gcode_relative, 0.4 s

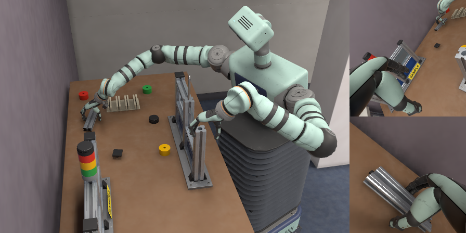R 636 -545 17, 0 0 -100, 75 -66 0, 62, tips 13 2 104, 18 76 105, 3 76 105. L 544 199 358, -3 -9 -100, -69 72 -4, 63, tips 5 -4 104, 18 -84 106, 3 -75 106. Base. Camera 1202 966 1142, -47 -67 -58, -82 57 0

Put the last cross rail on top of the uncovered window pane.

T1 G91 G1 X0.1 Y-0.5 Z0.5 A0.0 B0.0 C0.0 S27.7
T1 M100 (thumb) 2.4 22.5 0.7
T1 M100 (index) 1.0 -14.4 1.1
T1 M100 (middle) -0.6 -13.7 1.1
